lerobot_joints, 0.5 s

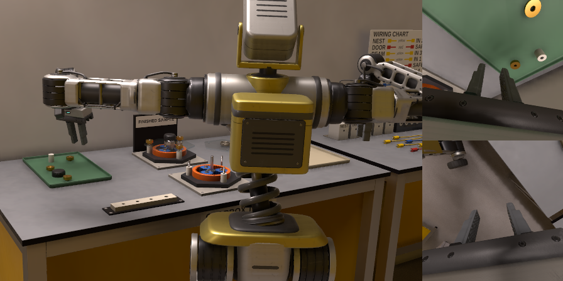R joints 75 82 -59 127 -82 104 -45, 319 -330 1020, 0 0 -100, 100 0 0, 50. L joints 84 80 -86 74 98 -76 -34, 452 534 940, 22 -12 -97, 46 89 -1, 28. Torso joints 407. Base. Camera -1325 172 1409, 97 -3 -25, -2 -100 4
{"right_j1.pos": 74.7, "right_j2.pos": 82.0, "right_j3.pos": -58.5, "right_j4.pos": 126.8, "right_j5.pos": -81.6, "right_j6.pos": 104.2, "right_j7.pos": -45.0, "right_grip.pos": 45, "left_j1.pos": 83.8, "left_j2.pos": 79.9, "left_j3.pos": -86.2, "left_j4.pos": 74.4, "left_j5.pos": 98.0, "left_j6.pos": -75.6, "left_j7.pos": -33.8, "left_grip.pos": 25, "t1.pos": 407.0, "forward.pos": 0.0, "left.pos": 0.0, "turn_left.pos": 0.0}

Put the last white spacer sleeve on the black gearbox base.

{"right_j1.pos": 74.8, "right_j2.pos": 82.0, "right_j3.pos": -58.6, "right_j4.pos": 126.8, "right_j5.pos": -81.6, "right_j6.pos": 104.2, "right_j7.pos": -45.0, "right_grip.pos": 45, "left_j1.pos": 80.8, "left_j2.pos": 65.1, "left_j3.pos": -84.6, "left_j4.pos": 37.9, "left_j5.pos": 97.9, "left_j6.pos": -75.8, "left_j7.pos": -39.8, "left_grip.pos": 25, "t1.pos": 406.8, "forward.pos": 0.2, "left.pos": 0.1, "turn_left.pos": 0.0}
